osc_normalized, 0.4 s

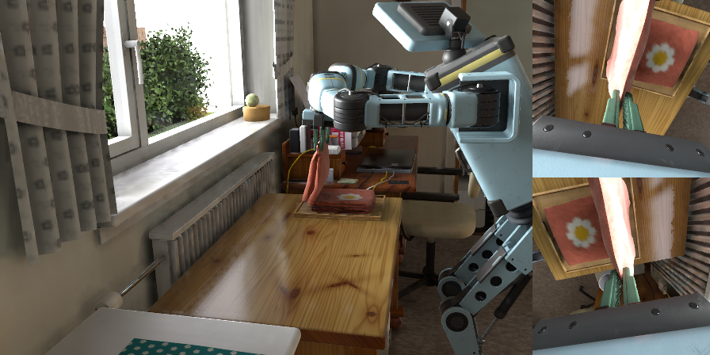R 540 -98 232, 8 1 -100, 100 5 8, 7. L 538 36 233, 7 -2 -100, -100 -3 -7, 7. Base. Camera 211 1768 586, 28 -93 -25, -96 -27 -5

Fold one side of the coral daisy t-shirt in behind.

[0.053, -0.002, 0.171, 0.003, 0.067, 0.000, 0.91, 0.054, 0.003, 0.170, 0.002, 0.060, -0.001, 0.89, 0.000, 0.000, 0.000]
